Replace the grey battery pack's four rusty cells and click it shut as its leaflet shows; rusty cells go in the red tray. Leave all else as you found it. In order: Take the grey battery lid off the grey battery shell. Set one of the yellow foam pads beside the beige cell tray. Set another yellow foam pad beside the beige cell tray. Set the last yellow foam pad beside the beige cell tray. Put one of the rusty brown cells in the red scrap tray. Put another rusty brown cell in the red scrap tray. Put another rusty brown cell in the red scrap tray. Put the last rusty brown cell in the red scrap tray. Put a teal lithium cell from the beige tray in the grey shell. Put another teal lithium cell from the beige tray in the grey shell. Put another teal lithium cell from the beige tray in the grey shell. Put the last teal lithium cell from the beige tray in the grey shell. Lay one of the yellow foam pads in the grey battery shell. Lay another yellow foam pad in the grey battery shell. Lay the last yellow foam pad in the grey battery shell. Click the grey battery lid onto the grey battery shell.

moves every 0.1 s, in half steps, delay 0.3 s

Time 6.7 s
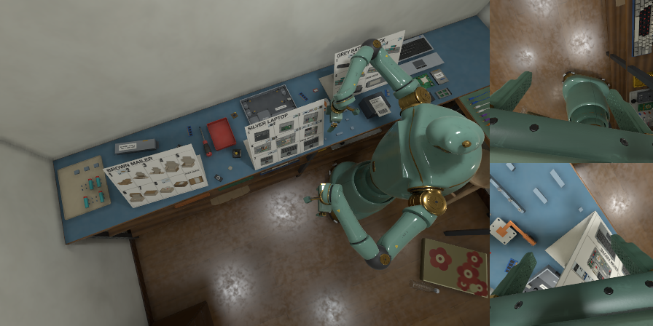C572 R603798400496600500489499401110e641738465 L582795294504600498507502600110e621755238

hold
hold
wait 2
B500501500
B497504500
B491511500
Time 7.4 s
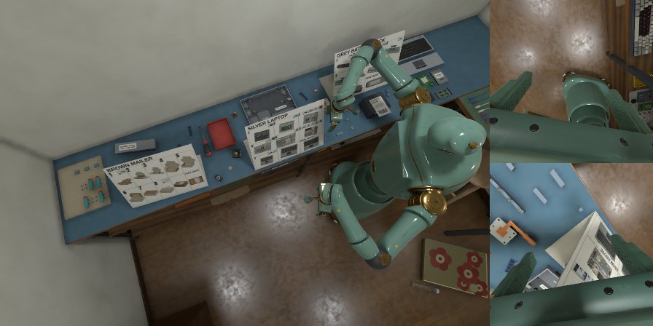C572 R603798400496600500489499401110e641738465 L582795294504600498507502600110e621755238

B486519500
B481525500
B477530501
B475535501
B472538500
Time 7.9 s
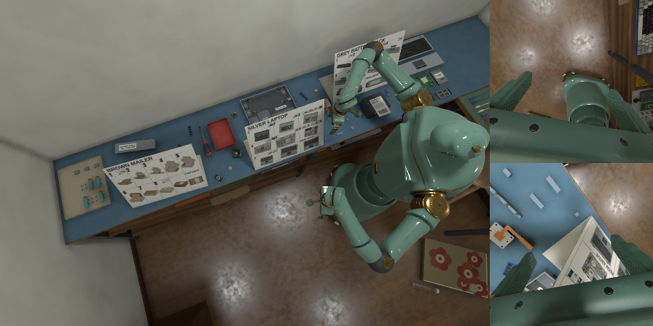C572 R607798393496600500489499401110e646738456 L586794288504600498507502600110e626755230

B471539500
B472538500
B473536500
B475533501
B479528501
